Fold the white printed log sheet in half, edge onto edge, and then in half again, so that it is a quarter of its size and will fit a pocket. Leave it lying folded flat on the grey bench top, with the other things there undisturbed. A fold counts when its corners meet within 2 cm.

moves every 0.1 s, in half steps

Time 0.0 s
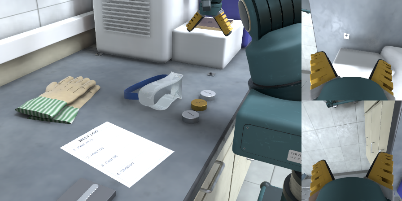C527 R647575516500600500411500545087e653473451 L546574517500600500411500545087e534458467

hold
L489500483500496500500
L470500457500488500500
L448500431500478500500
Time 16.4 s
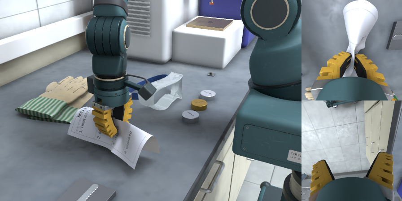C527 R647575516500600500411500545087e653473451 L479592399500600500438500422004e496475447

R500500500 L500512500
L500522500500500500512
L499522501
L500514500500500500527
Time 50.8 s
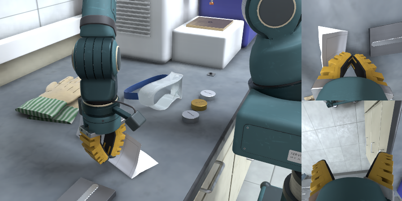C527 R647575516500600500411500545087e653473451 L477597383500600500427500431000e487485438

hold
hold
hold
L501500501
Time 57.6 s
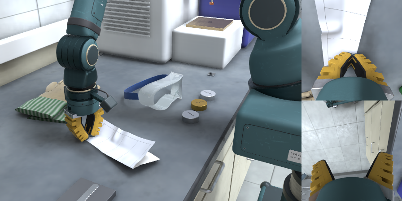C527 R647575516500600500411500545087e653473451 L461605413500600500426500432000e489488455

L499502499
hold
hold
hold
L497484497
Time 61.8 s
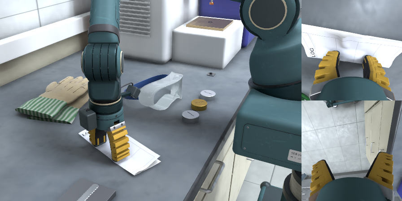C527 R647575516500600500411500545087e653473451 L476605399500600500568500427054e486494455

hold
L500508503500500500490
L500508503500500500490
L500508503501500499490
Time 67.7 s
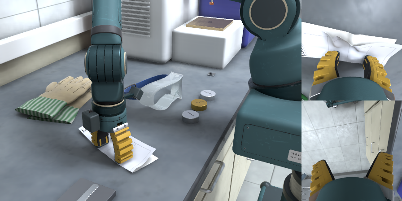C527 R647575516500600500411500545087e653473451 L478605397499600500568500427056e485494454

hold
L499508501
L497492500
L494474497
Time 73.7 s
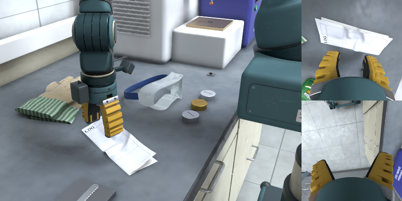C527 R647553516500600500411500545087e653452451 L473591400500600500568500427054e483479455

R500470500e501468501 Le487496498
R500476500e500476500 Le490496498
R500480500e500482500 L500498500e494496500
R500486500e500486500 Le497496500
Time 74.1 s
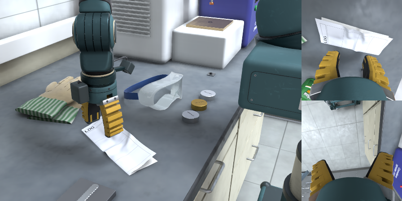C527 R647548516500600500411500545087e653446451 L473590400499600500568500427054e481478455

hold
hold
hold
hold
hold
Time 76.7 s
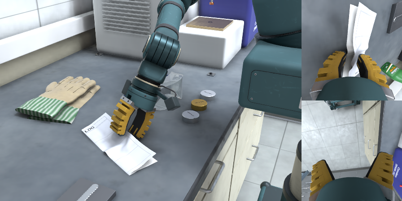C527 R647547516500600500411500545087e653445451 L486601410461587469431450447029e524536504

L483500485500500500471
L487500490
hold
hold
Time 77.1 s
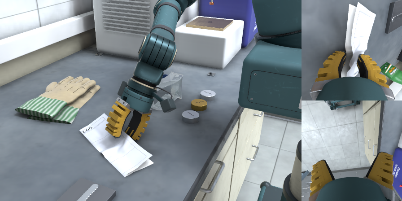C527 R647547516500600500411500545087e653445451 L483601408461587469431450447029e521537502

hold
hold
hold
hold
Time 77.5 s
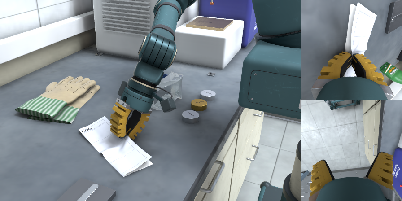C527 R647547516500600500411500545087e653445451 L483601408461587469431450447000e521537502

L500496500501500499500
L506486506506500494500
L514472512512500486500
L515460513525500468500
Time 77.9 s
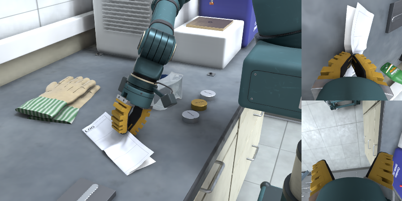C527 R647547516500600500411500545087e653445451 L485598409465590473429456446000e518533502

L514456512536500451500
L513460510545500440500e395422434
L514464509551500435500e403446424
L514472509557500426500e404468409
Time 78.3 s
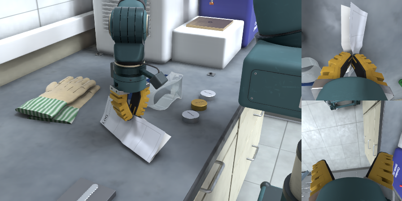C527 R647547516500600500411500545087e653445451 L488589412504600504421506439000e498517490

L510484504557500423500e413492398
L504490502544500442500e440506419
L501496499520500475500
hold
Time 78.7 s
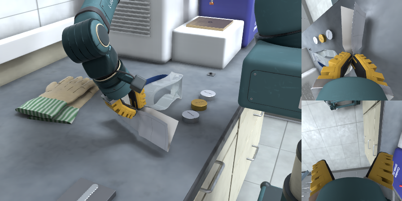C527 R647547516500600500411500545087e653445451 L489587412541586531432551448000e486517475

L501500501
hold
hold
hold
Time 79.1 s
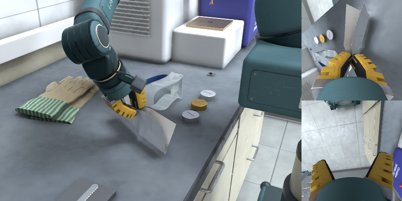C527 R647547516500600500411500545087e653445451 L489587412541586531432552448000e485517475

hold
hold
hold
hold
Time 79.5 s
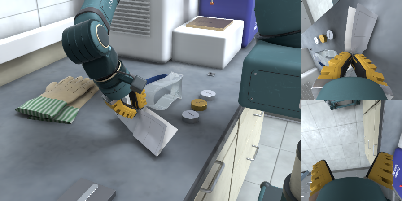C527 R647547516500600500411500545087e653445451 L489587412541586531432552448000e485517475

hold
hold
hold
hold
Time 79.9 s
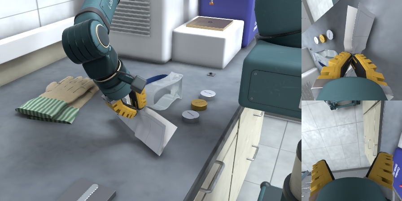C527 R647547516500600500411500545087e653445451 L489587412541586531432552448000e485517475

hold
hold
hold
hold
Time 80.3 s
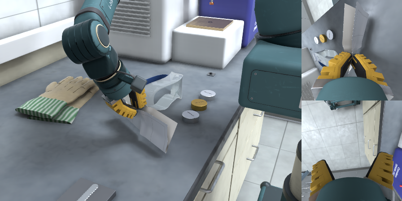C527 R647547516500600500411500545087e653445451 L489587412541586531432552448000e485517475

hold
hold
hold
hold
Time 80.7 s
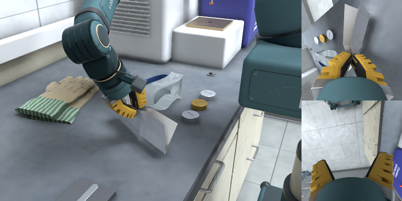C527 R647547516500600500411500545087e653445451 L489587412541586531432552448000e485517475

hold
hold
hold
hold
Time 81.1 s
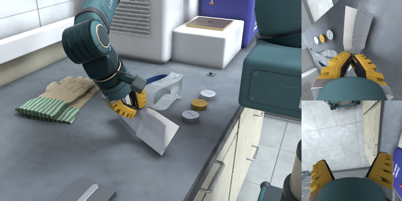C527 R647547516500600500411500545087e653445451 L489587412541586531432552448000e485517475

hold
hold
hold
hold
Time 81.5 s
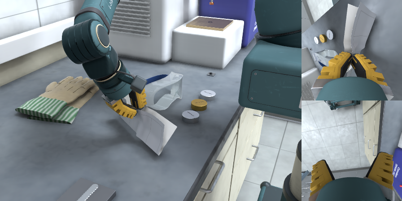C527 R647547516500600500411500545087e653445451 L489587412541586531432552448000e485517475

hold
hold
hold
hold
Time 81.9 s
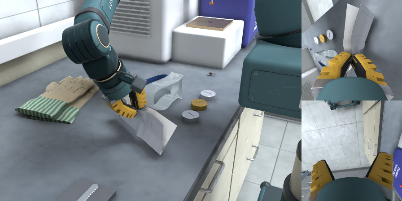C527 R647547516500600500411500545087e653445451 L489587412541586531432552448000e485517475

hold
hold
hold
hold
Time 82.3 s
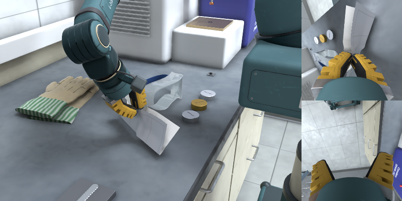C527 R647547516500600500411500545087e653445451 L489587412541586531432552448000e485517475

hold
hold
hold
hold
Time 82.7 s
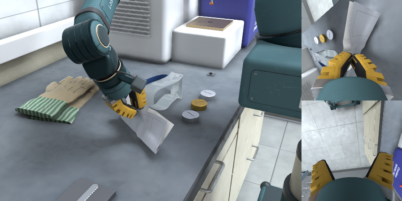C527 R647547516500600500411500545087e653445451 L489587412541586531432552448000e485517475

hold
hold
hold
hold
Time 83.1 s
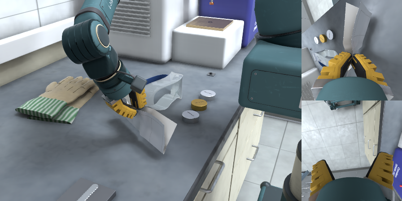C527 R647547516500600500411500545087e653445451 L489587412541586531432552448000e485517475

hold
hold
hold
hold
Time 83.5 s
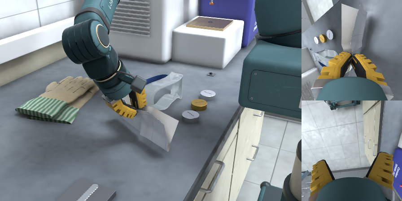C527 R647547516500600500411500545087e653445451 L489587412541586531432552448000e485517475

hold
hold
hold
hold
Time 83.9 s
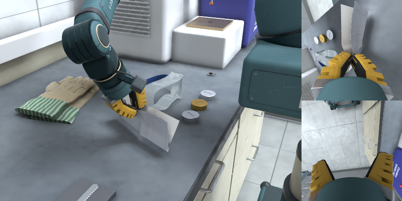C527 R647547516500600500411500545087e653445451 L489587412541586531432552448000e485517475

hold
hold
hold
hold
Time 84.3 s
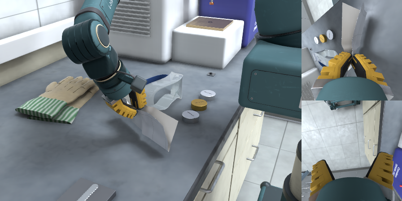C527 R647547516500600500411500545087e653445451 L489587412541586531432552448000e485517475

hold
hold
hold
hold
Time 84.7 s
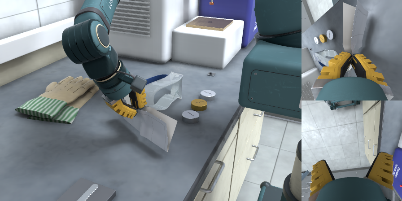C527 R647547516500600500411500545087e653445451 L489587412541586531432552448000e485517475

hold
hold
hold
hold
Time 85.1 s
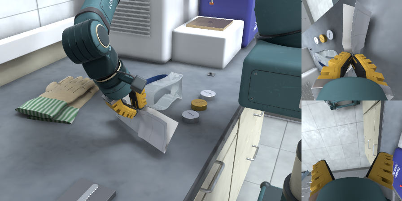C527 R647547516500600500411500545087e653445451 L489587412541586531432552448000e485517475

hold
hold
hold
hold
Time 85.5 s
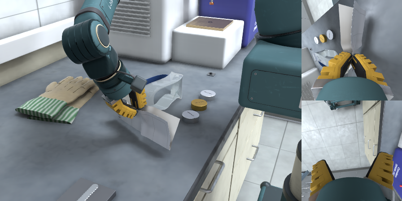C527 R647547516500600500411500545087e653445451 L489587412541586531432552448000e485517475

hold
L500504500522500471500e470492451
L499506499542500443500e442482393
L494508494551500432500e438488363
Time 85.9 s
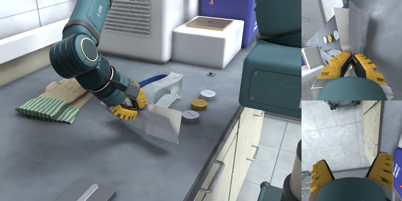C527 R647547517500600500411500545087e653445451 L490588413557570543444571457000e479515464

R499498499 L492508494548500437500e452500363
L490512493533500457500e471514395
L486516488517500478500e487520435
L481522485e493514452
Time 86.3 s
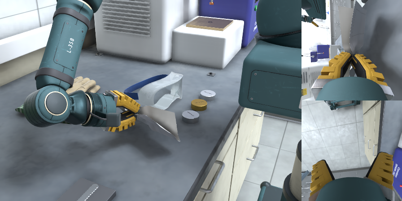C527 R647547516500600500411500545087e653445451 L487590411575535556472594479000e473517443

L476526481499500501500e494502456
L475524480493500510500
L474522481491498514500
L475522482488498517500
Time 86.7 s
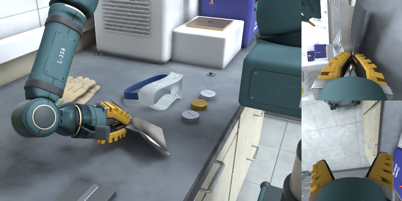C527 R647547516500600500411500545087e653445451 L482596407573540555468591476000e472518435

L474518481485500519500
L472516480485500519500
L475514480485500517500
L483508485491500511500
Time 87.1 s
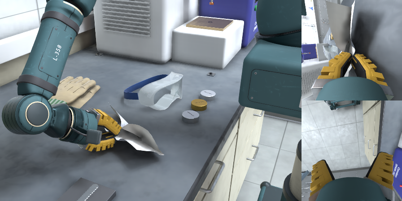C527 R647547516500600500411500545087e653445451 L476599403567555551457584467000e471517435

hold
L500500500499500501500
hold
hold
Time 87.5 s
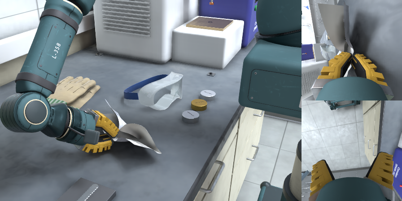C527 R647547516500600500411500545087e653445451 L475600402565557550455582465000e471516435

hold
hold
hold
hold
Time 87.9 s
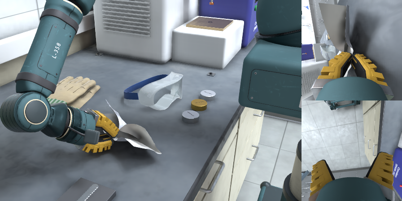C527 R647547516500600500411500545087e653445451 L475600402565557550455582465000e471516435

hold
hold
hold
hold
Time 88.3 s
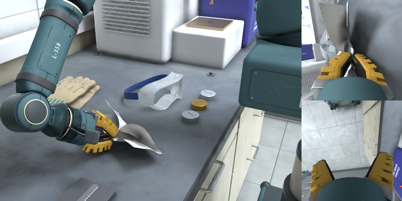C527 R647547516500600500411500545087e653445451 L475600402565557550455582465000e471516435

hold
hold
hold
hold
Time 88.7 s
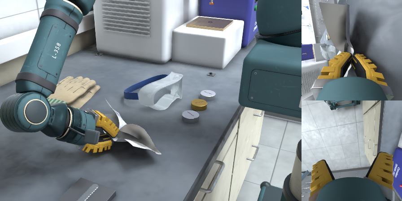C527 R647547516500600500411500545087e653445451 L475600402565557550455582465000e471516435

hold
hold
hold
hold
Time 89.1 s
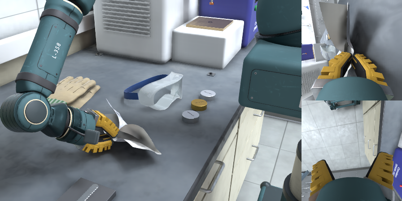C527 R647547516500600500411500545087e653445451 L475600402565557550455582465000e471516435

hold
hold
hold
hold
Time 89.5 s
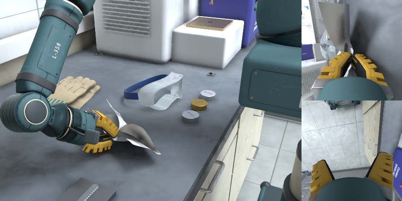C527 R647547516500600500411500545087e653445451 L475600402565557550455582465000e471516435

hold
hold
hold
hold
